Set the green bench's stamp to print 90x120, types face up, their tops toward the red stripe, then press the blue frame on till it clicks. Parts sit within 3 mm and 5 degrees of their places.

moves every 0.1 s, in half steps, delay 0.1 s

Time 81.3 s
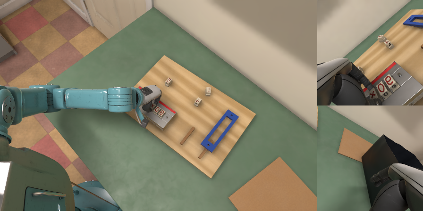C566 R514688221500600500600500505096t515488623i521606624m504606625e445679178 L488702339501600498437499422009t515471624i516437625m507455563e403675335

Lt500501500i500498500
Lt500502500i500497500
Lt500505500i500492501m500500502
Lt500508500i499489501m500501506
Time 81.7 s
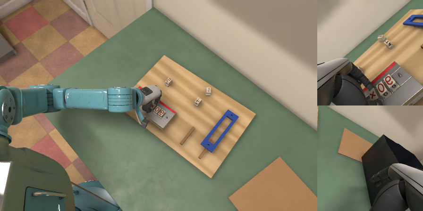C566 R514688221500600500600500505096t515488623i521606624m504606625e445679178 L488702339501600498437499422012t515473624i516436625m507455563e403675335

Lt500509500i499488501m500502507
Lt500503500i499489500m499501507
Li500491500m499500505
Li500493500
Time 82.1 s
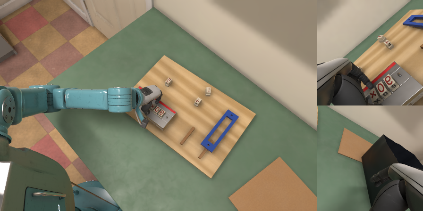C566 R514688221500600500600500505096t515488623i521606624m504606625e445679178 L488702339501600498437499422024t515481624i515426625m506457571e403675335

L501500501i500495501m500499502
L501482501
L506462503500498500500i500498501m500500501
L524456509500492500500i500504500
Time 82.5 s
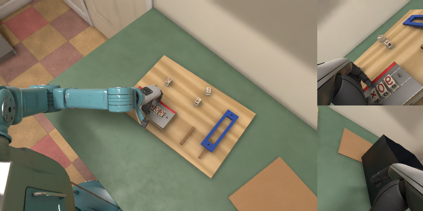C566 R514688221500600500600500505096t515488623i521606624m504606625e445679178 L488700339501600498437499422027t515480624i515421626m506456574e405675335

L548462519501484501500i500506500
L574474527501476501500
L591486532500470500500e610490492
L598494534500468500500e613482487
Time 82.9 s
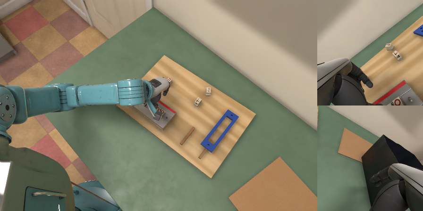C566 R514688221500600500600500504096t515488623i521606624m504606625e445679178 L500693344501600498448499414024t515480624i515426626m506457574e424674334

L600496535501466501500e611474477
L601498534501466501500e610464470
L601502534501466499500e608456468
L598506531501466499500e604446467
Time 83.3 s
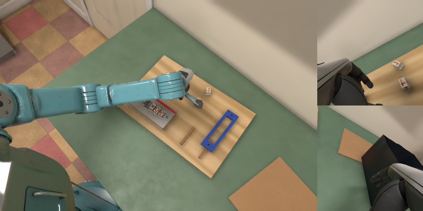C566 R514688221500600500600500505096t515488623i521606624m504606625e445679178 L519692350499600498468498405024t515480624i515426626m506457574e442669330

L591510527501468499500
L571518519501476499500
L547526512501484499500
L524520507
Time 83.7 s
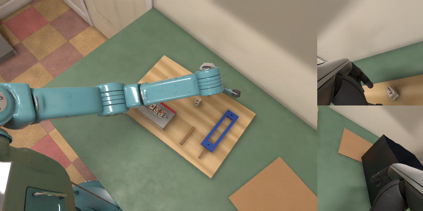C566 R514688221500600500600500504096t515488623i521606624m504606625e445679178 L537694356499600498490498400024t515480624i515426626m506457574e462657323

hold
L500502500501500499500
hold
L500504500
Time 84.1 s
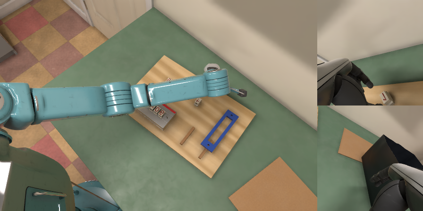C566 R514688221500600500600500505096t515488623i521606624m504606625e445679178 L540697357500600499494499400024t515480624i515426626m506457574e466654322

L503518503
L504534507
L506538506
L503536503
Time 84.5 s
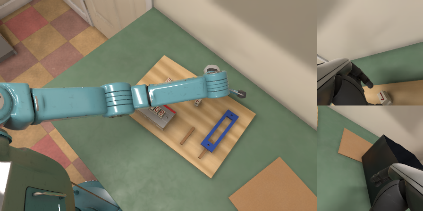C566 R514688221500600500600500505096t515488623i521606624m504606625e445679178 L541701358500600499494499400024t515480624i515426626m506457574e466653321

L500530500
L499522499
L500512500
hold
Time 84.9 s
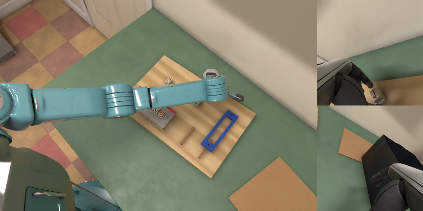C566 R514688221500600500600500505096t515488623i521606624m504606625e445679178 L541707357500600499494499400024t515480624i515426626m506457574e467653320

L500500500
hold
Lt500498500i500504500
Lt500496500i500506500
Li500506499
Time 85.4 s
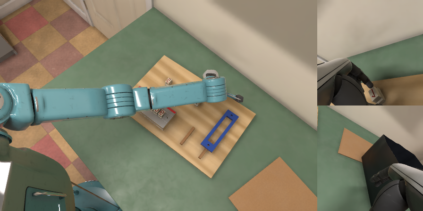C566 R514688221500600500600500505096t515488623i521606624m504606625e445679178 L541707357500600499494499400023t515480624i515427626m506457574e467653320

Lt500496500i500507499
Lt500496500i500506500
Lt500496500i500504500
Lt500496500i500504500
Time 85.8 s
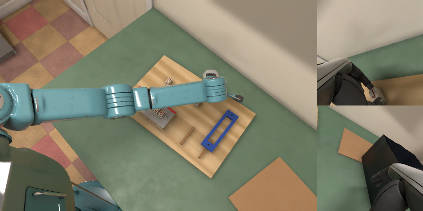C566 R514688221500600500600500505096t515488623i521606624m504606625e445679178 L541707357500600499494499400014t515475624i515435625m506457574e467653320

Lt500496500i500505500
Lt500499500i500501500
Lt500494498i501506498m500500499
Lt501488497i502511496m500500497
Lt501484496i502515495
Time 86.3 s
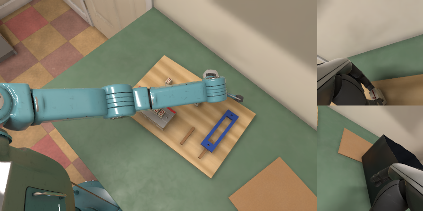C566 R514688221500600500600500505096t515488623i521606624m504606625e445679178 L541707358500600499494499400010t515472624i516438625m506457574e467653320

Lt501485496i502514495m500500497
L500496500t501484495i502515495m500500497
L500478500m500500497
L500456500m500500497
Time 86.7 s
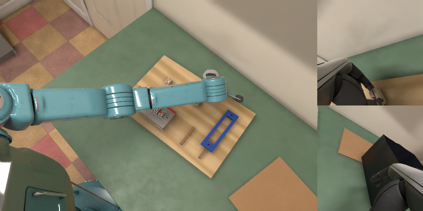C566 R514688221500600500600500505096t515488623i521606624m504606625e445679178 L541706357500600499494499400009t515471624i515438625m506456570e466653320

L501442501
L501438501500502500500t501485496m500500497
L503438500500510500500
L504442499500520500500m500500497
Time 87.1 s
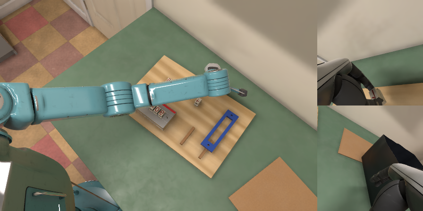C566 R514688221500600500600500505096t515488623i521606624m504606625e445679178 L541696358500600500493500400009t515471624i515438625m506456567e466653322

L506458500500530500500
L507476498500536500500m500499498
L508490494500538500500
L508498494500538500500
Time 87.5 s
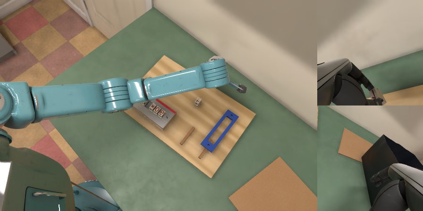C566 R514688221500600500600500505096t515488623i521606624m504606625e445679178 L542687357500600500470500405009t515471624i515438625m506456564e463655326

L508500491500540500500
L506500491500540500500
L504500490499540499500
L503502489499540499500e478506523
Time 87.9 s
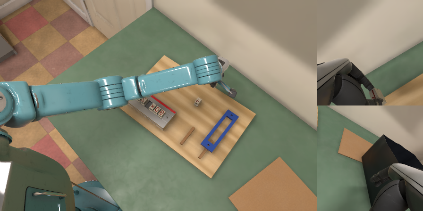C566 R514688221500600500600500505096t515488623i521606624m504606625e445679178 L544686356500600500447500415009t515471624i515438625m506455563e460656329

L503500486500538500500e479504524
L501500484500538500500
L498500484499540499500
L497498486499540499500
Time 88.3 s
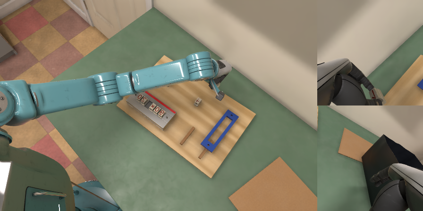C566 R514688221500600500600500505096t515488623i521606624m504606625e445679178 L544687352500600500422500437009t515471624i515438625m506455563e454658334

L497500483500540500500
L495500482500538500500
L493500482500538500500
L490500482499540499500
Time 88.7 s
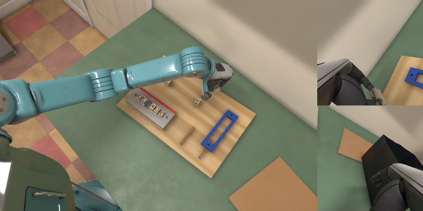C566 R514688221500600500600500505096t515488623i521606624m504606625e445679178 L543687349500600500408500462009t515471624i515438625m506455563e450659338

L488500480499540499500
L488500480500538500500
L484500482499538501500
L483500480499540501500
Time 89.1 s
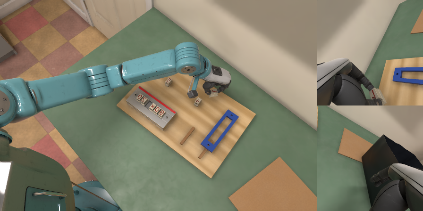C566 R514688221500600500600500505096t515488623i521606624m504606625e445679178 L541686345501600500401501486009t515471624i515438625m506455563e448659340

L481498482500540500500
L480498481499540499500
L478500482499538499500
L477500483500538500500
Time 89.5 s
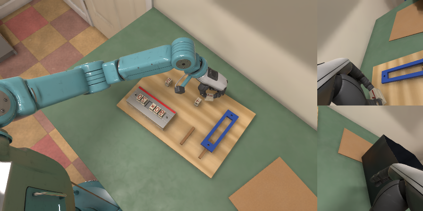C566 R514688221500600500600500505096t515488623i521606624m504606625e445679178 L537686340501600500402501519009t515471624i515438625m506455563e444658344

L474500483499540501500
L473500482499540501500
L473500485500538500500
L470500485500540500500
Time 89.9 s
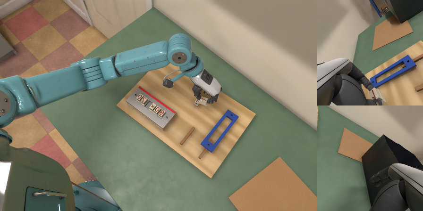C566 R514688221500600500600500505096t515488623i521606624m504606625e445679178 L531686337501600500411501546009t515471624i515438625m506455563e442657346

L467500488500540500500
L467502491499538501500
L467500491499538501500
L466500492500540500500
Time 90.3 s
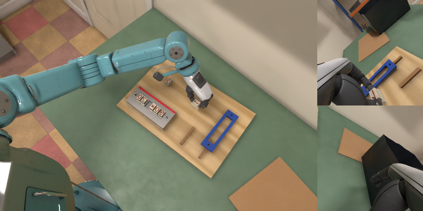C566 R514688221500600500600500505096t515488623i521606624m504606625e445679178 L524687334500600499428501570009t515471624i515438625m506455563e441656348

L463500492500540500500
L463500492500540500500
L463500495500540500500
L462500499499538501500
